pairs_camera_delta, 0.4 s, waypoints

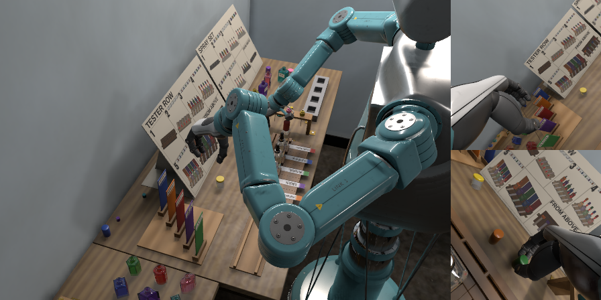R 113 -54 1546, 0 74 67, -99 -6 8, 16, tips 15 28 124, 24 59 126, 6 60 125. L -39 11 1048, 0 74 67, 86 34 -38, 42, tips 15 -18 124, 24 -75 126, 6 -75 125. Base. Camera 1030, 0 -74 -67

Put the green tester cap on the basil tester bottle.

R: position x=+3 y=-20 z=-25 rotation rx=+0.4 ry=-1.9 rz=-1.8 grip=-16 thumb thumb_x=+1 thumb_y=+9 thumb_z=-2 index index_x=-1 index_y=-3 index_z=-1 middle middle_x=+0 middle_y=-4 middle_z=-2 | L: position x=+0 y=+0 z=+0 grip=+1 thumb thumb_x=+0 thumb_y=+0 thumb_z=+0 index index_x=+0 index_y=+0 index_z=+0 middle middle_x=+0 middle_y=+0 middle_z=+0
